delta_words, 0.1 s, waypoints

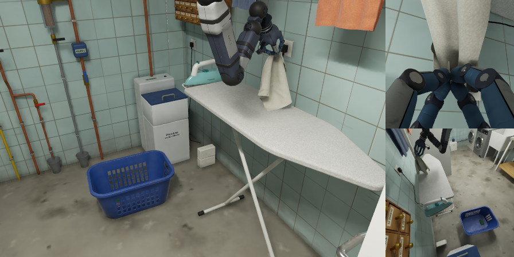R 376 307 1316, 48 74 46, -19 -43 88, 5, tips 0 -10 147, 11 0 147, 0 12 147, -10 1 147. Base. Camera 1466, -1 47 88, 100 2 0

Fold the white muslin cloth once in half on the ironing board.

R left 75 up 9 away 65 tipaway 1 ccw 12 close 5t500515491i479500487m500480488r520499488 B500499500
